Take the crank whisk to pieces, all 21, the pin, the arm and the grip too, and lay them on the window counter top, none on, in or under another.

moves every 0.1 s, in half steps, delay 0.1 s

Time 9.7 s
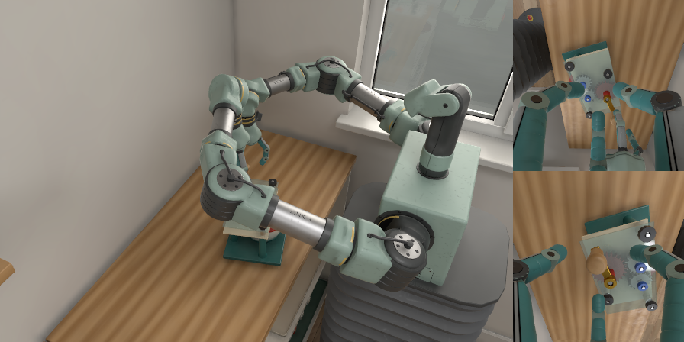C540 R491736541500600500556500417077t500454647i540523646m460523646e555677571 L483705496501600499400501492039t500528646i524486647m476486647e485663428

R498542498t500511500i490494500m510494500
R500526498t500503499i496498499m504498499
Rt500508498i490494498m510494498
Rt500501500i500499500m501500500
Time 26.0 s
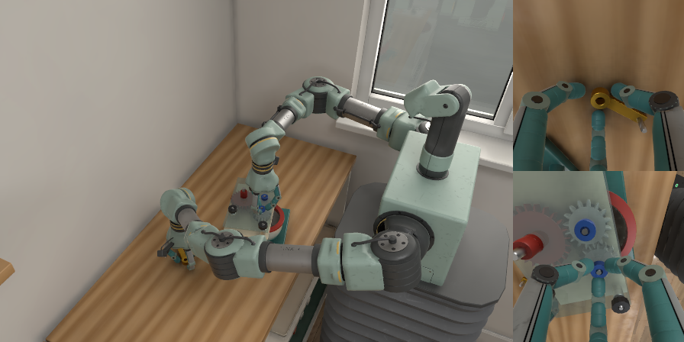C540 R504752509500600500556500417017t500485646i514509646m485509646e547688564 L446786488500600500400500505036t500526647i523486647m478487647e484712429

R512440502 L506418501500530502500i500501500
R525436509 L512404502500564500500
R551464522 L519408506500600500500
R574502537i494495497 L525422509500626500500
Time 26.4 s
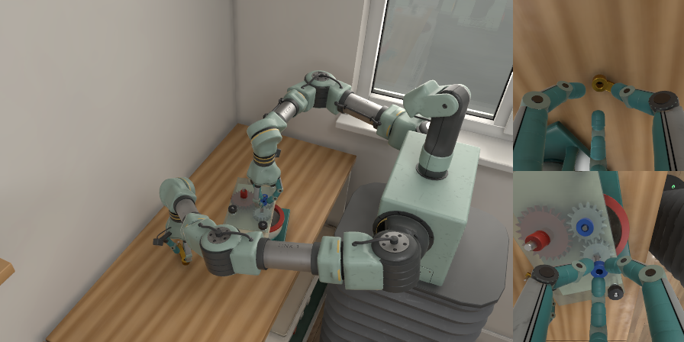C540 R506743510500600500556500417017t500485646i514509646m485509646e550683566 L447773488500600500405500531036t500526647i523487647m478487647e481703427

R591542546 L530436514500640500500
R596572549 L533442517500646500500
R595592547 L535446519500646500500e501458506
R590602542e569580552 L537448518500648500500e500462510
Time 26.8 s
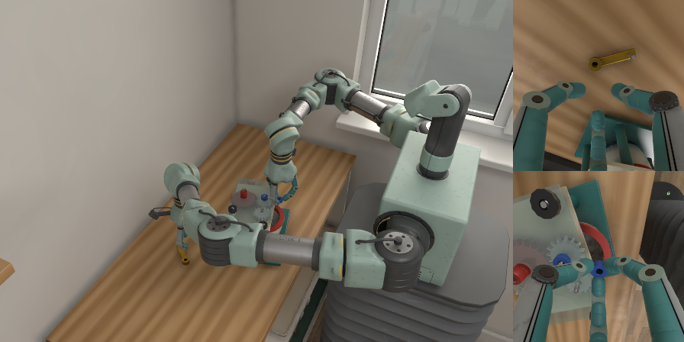C540 R520752517500600500556500417017t500485646i515508646m485509646e560689575 L451764491500600500453500588036t500526647i523487646m478487647e481695426

R582610539e567580544 L541452518500648500500
R575616533e564586535 L543456519500648500500
R562620528e555580523 L545458521500648500500
R549616520 L544458523500648500500
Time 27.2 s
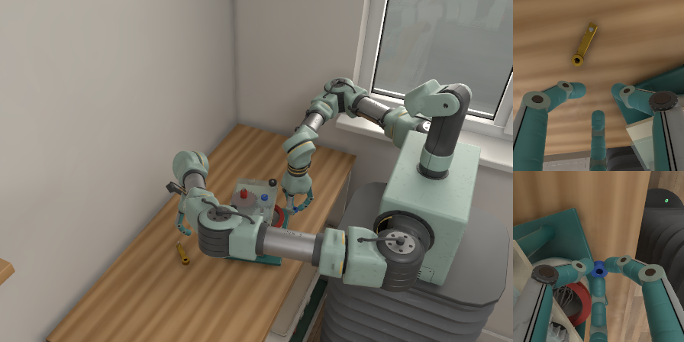C540 R532770523500600500556500417017t500485646i515508646m485509646e570702582 L458757494499600500531500595036t500526647i523487646m478487647e481688427

R532598512 L546460523500648500500
R517576505 L548462524500648498500
R508546502 L548464524500648498500
L548464524500648500500
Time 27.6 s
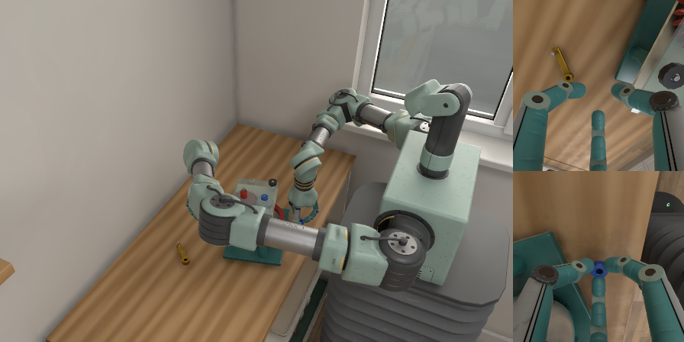C540 R536784525500600500556500417017t500485646i515508646m485509646e574711582 L465751498500600500590500544036t500526647i523487646m478487647e482682430

L548466524500648500500
Ri493497497 L552466526500646500500
L559466530500636500500
R502500498 L565464533500618500500
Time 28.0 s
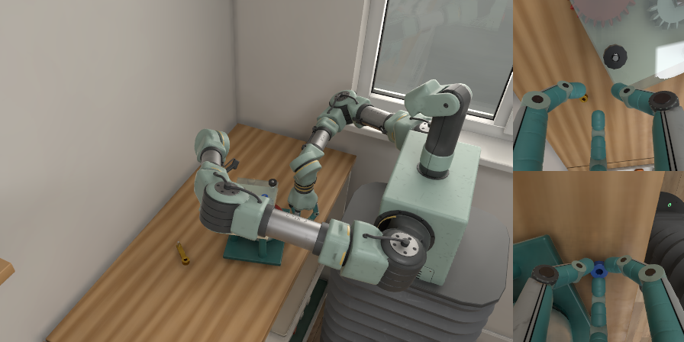C540 R536785525500600500556500417017t500485646i515508646m485509646e574711582 L472746502500600500594500467036t500526647i523487646m478487647e483675433

L563466533500582500500
L554472527
L537480518
hold
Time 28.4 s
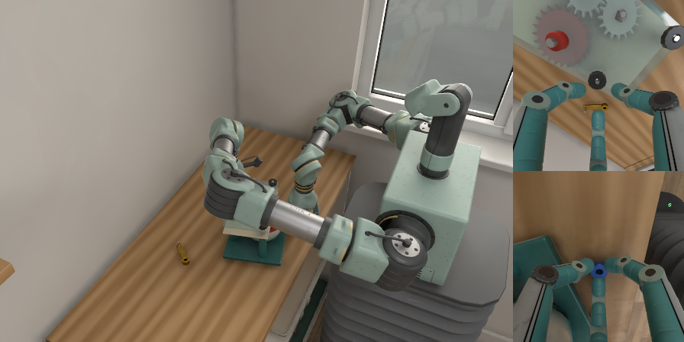C540 R536785525500600500556500417017t500485646i515508646m485509646e574711582 L481742507500600500577500436036t500526647i523487646m478487647e486671438

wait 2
L503498496
hold
Rt500505498i495497498m506496497 L503502496
Rt500502499i498499499m502499499 L501514496
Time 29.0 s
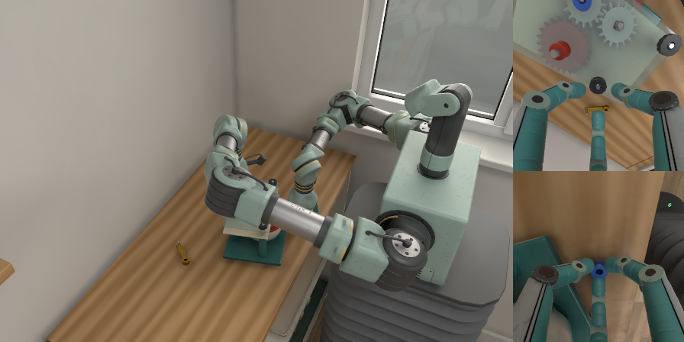C540 R536785525500600500556500417017t500485646i515508646m485509646e574711582 L482741508500600500577500436036t500526647i523487646m478487647e486671438

Rt500499500i501500500m499500500 L498530498
Rt500498500i502501500m498501500 L498544498500498500500
Rt500497500i503502500m497502500 L498548498
Rt500496500i504502500m496502500 L501540496e495538503
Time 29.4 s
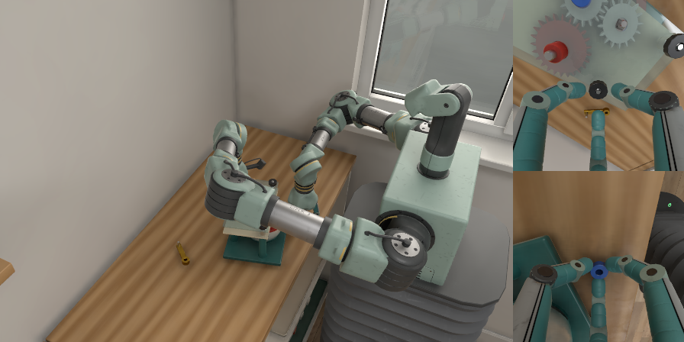C540 R536786525500600500556500417021t500483646i517510646m483510646e574711582 L482747508500600500577500437036t500526647i523487646m478487647e485675439

Rt500494500i504502500m496502500 L501528496t500496500i496502500m503502500
Rt500495500 L503514496t500495500m504503500
L503508496t500495500i496502500m504503500
Lt500495500i496502500m504503500
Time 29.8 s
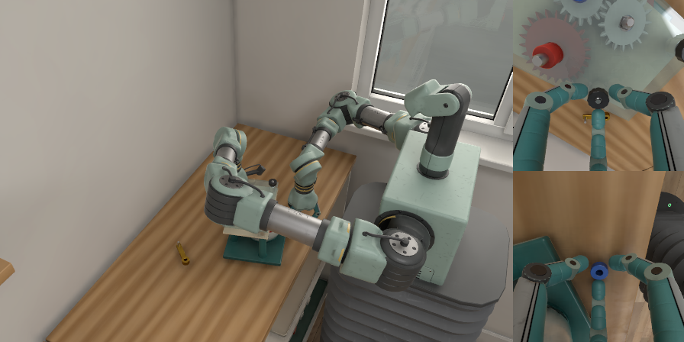C540 R536786525500600500556500417031t500477646i520511646m479512646e574712582 L482751508500600500577500437028t500521647i520489647m481489647e485678438

Lt500495500i496502500m504503500
Lt500495500i496502500m501500500
Lt500498499i497501499m503502499
Lt500494497i492504496m509505496
Lt500491495i488507493m514508493
Lt500492496i491505495m511506494
Lt500493497m510505495
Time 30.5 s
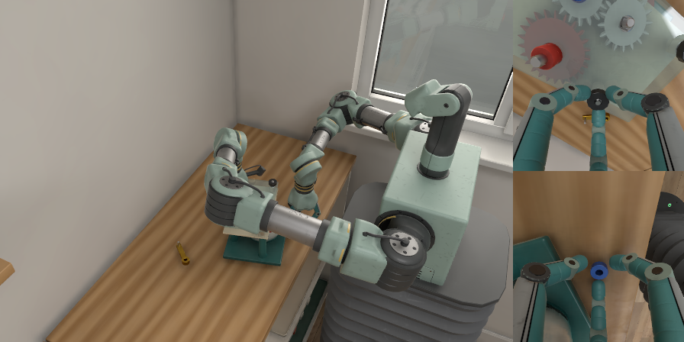C540 R536786525500600500556500417031t500477646i520512646m479512647e574712582 L482752508500600500577500437022t500518646i517491646m483491646e485678438

R501496496
L501498496
hold
R501498496
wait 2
R500476498t500498500i502501500m498501500 L501498496500450500500
R500450500 L501498496500400500500
R496416507t500498500 L501498496500360500500
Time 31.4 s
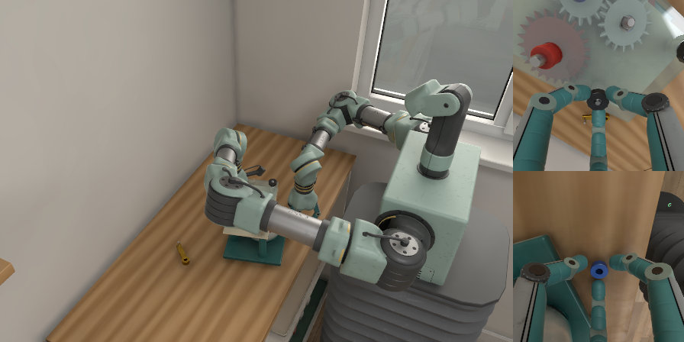C540 R536784525500600500556500417033t500476646i521512646m478512647e574710582 L482752508500600500584500446022t500518646i517491646m484490646e485679438

R495394517 L501498496500342500500
R491378527 L501498496500336500500t500492497i488503496m508507496
R489374537 L501498496500334500500t500491496i487504494m509508495e496532497
R486372542 L501498496500334500500t500490495i485504493m511509494
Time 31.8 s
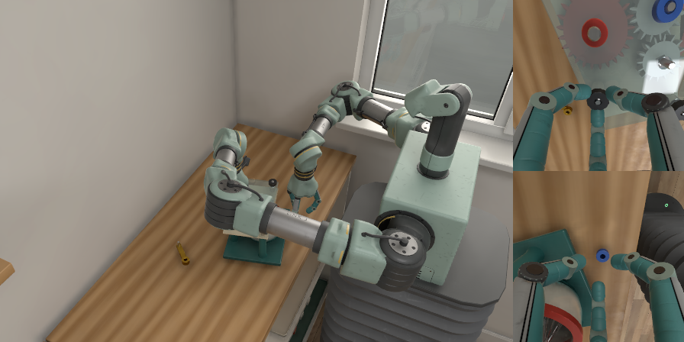C540 R535768528500600500556500417036t500474646i522513646m477513647e576699585 L482752508500600500597500526022t500518646i518492646m484490646e484682438

R485374544 L501498496500334500500i485505493
R483380546 L501496496500334500500
R485388544 L501496496500334500500
R487408536 L501496494500334500500m512509494
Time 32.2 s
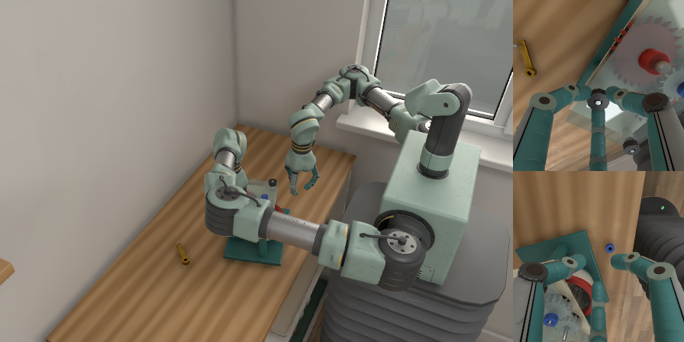C540 R532747537500600500556500417036t500474646i522513646m477513647e580686588 L482752508500600500530500595021t500518646i517491646m484490646e484686437

R491432527 L501498496500334500500
R495458515e508478502 L503498496500334500500e501536504
Re500484498 L503498496498334500500
L503498496498334500500
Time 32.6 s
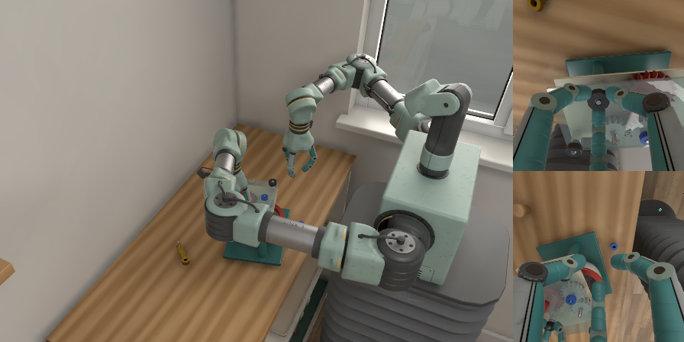C540 R531739540500600500556500417036t500474646i522513646m477513647e582681588 L481752508500600500454500589021t500518646i517491646m483491646e483691437

L503496496498334500500
L503498496500334500500e504542509
L503496496500334502500
L503498496500334500500
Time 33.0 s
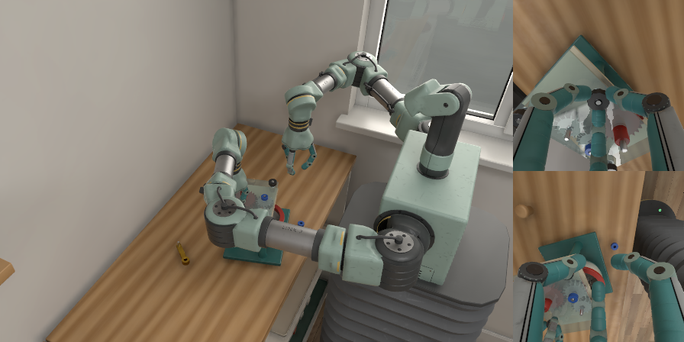C540 R530739541500600500556500417036t500474646i522513646m477513647e582680588 L481752508500600500402500519021t500518646i516491646m483491646e484697437

L503496496500334500500
L503498496500334500500
L503498496500334500500
L501498496500334500500e511544514
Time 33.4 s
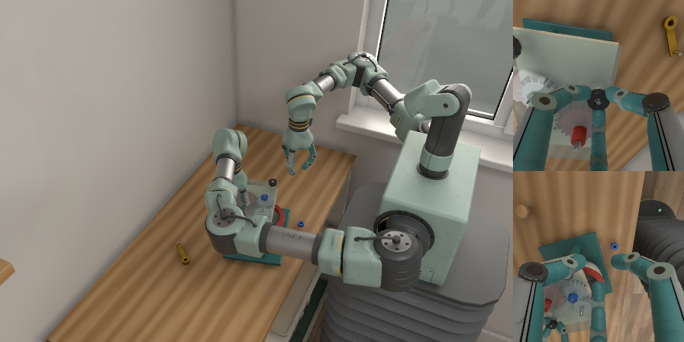C540 R530739541500600500556500417036t500474646i522513646m477513647e582680588 L482752508500600500424500435021t500518646i516491646m483491646e485702438

L501498496500344500500t500492497i490504496m509507495
L501498496500390500500t500497499i497501499m503502499
L501496496500450500500t500501500i501500500m499500500e503504507
L501498496500530500500t500502500i501499500m498499500e494468501
